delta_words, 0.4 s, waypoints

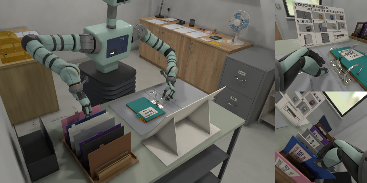R -223 626 794, -1 100 0, 63 0 -77, 13, tips 13 26 104, 18 52 105, 3 53 105. L 201 763 1156, -57 70 -42, -59 0 81, 13, tips 13 -26 105, 18 -52 105, 4 -53 105. Base. Camera 1601, 2 53 85, 100 -3 0

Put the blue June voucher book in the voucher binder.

R down 3 near 1 close 1t500502500i500498500m500497500 L right 0 open 1t500500500i500500500m500500500
